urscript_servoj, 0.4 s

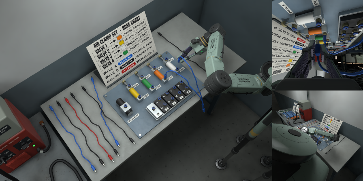R joints -69 116 82 128 -73 -109 58, 666 169 1002, 33 71 -62, -91 41 -2, 13. Torso joints 619. Base. Camera 161 948 2236, 38 -31 -87, -69 -72 -5
servoj([-1.1995, 2.0329, 1.4263, 2.2414, -1.2661, -1.9029, 1.0130])
rq_move(226)
set_torso([0.619])
set_base([0.000, 0.000, 0.0000])

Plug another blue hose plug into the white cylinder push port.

servoj([-1.1804, 1.9887, 1.5262, 2.2793, -1.1916, -1.8789, 0.9711])
rq_move(255)
set_base([0.000, 0.000, 0.0001])
